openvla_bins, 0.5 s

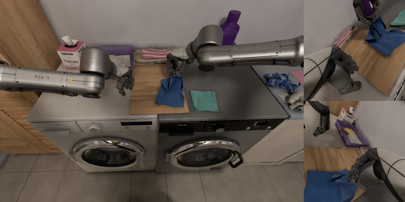R 100 -128 688, -3 63 78, -68 -58 44, 0, tips 18 47 132, 25 61 134, 7 60 134, -11 57 131. L -112 -49 648, -1 66 75, -38 69 -61, 29, tips 15 -28 134, 25 -73 135, 7 -73 135, -11 -74 131. Base. Head 0 49. Camera 554, 0 -66 -76

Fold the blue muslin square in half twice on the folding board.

147 126 140 127 116 114 0 128 128 128 128 128 128 128 128 128 128 128 128 128 128 128 128 128 128 72 128 128 128 128 128 128 128 128 128 128 128 128 128 128 128 128 128
